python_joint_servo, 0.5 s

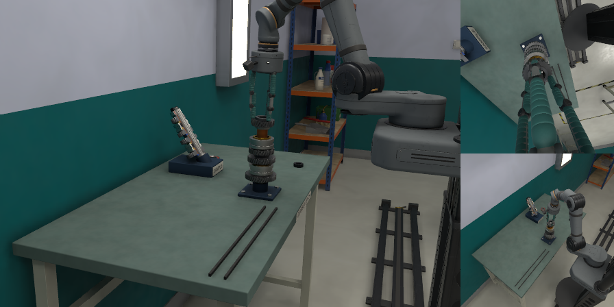R joints -14 43 17 108 -17 62 25, 509 -129 269, 4 -2 -100, -95 -32 -3, 49. Torso joints 804. Base. Camera 116 1285 516, 32 -91 -25, -94 -34 2
arm.servo_j([-0.245, 0.757, 0.288, 1.885, -0.293, 1.081, 0.439])
arm.gripper.move(0.049)
torso.move(0.804)
base.move(0.000, 0.000, 0.000)

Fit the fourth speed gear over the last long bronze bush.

arm.servo_j([-0.240, 0.750, 0.302, 1.874, -0.293, 1.089, 0.438])
arm.gripper.move(0.041)
